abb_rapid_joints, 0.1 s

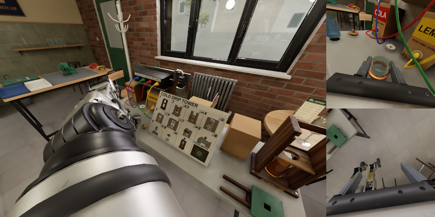R joints -14 120 20 127 115 -76 42, 325 -301 325, 0 0 -100, 0 -100 0, 110. L joints 37 82 -114 76 -14 -61 -11, 216 753 58, 34 89 -31, 93 -36 0, 49. Torso joints 478. Base. Head 60 35. Camera 84 77 588, 41 71 -58, 87 -50 0
T_ROB_R: MoveAbsJ [-14.0,119.6,19.6,126.9,115.4,-75.9,42.4], vmax, fine, tool0;
T_ROB_R: g_MoveTo 110.0;
T_ROB_L: MoveAbsJ [36.8,82.3,-114.1,76.3,-14.1,-61.1,-11.3], vmax, fine, tool0;
T_ROB_L: g_MoveTo 48.8;
Set_torso [478.0];
Set_base [0.0,0.0,0.0];
Set_head [60.2,35.4];

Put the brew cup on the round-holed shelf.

T_ROB_L: MoveAbsJ [36.9,85.7,-113.6,84.2,-14.8,-65.8,-12.9], vmax, fine, tool0;
T_ROB_L: g_MoveTo 38.8;
Set_head [60.1,35.4];
